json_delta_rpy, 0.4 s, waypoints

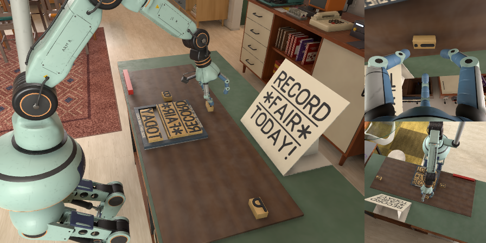R 582 65 869, 34 -5 -94, 59 79 17, 71, tips 0 -44 146, 37 22 147, -38 22 147. Base. Camera 192 -799 1435, 23 77 -60, 96 -28 0

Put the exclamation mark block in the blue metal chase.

{"arm": {"position": {"x": -0.8, "y": 0.8, "z": -5.8}, "rotation": {"roll": 0.1, "pitch": -0.2, "yaw": 0.2}, "thumb": {"thumb_x": 0.0, "thumb_y": -0.2, "thumb_z": 0.0}, "index": {"index_x": 0.3, "index_y": 0.1, "index_z": 0.0}, "middle": {"middle_x": 0.2, "middle_y": -0.1, "middle_z": 0.0}}, "base": {"forward": -0.1, "left": 0.1, "turn_left": 0.0}}
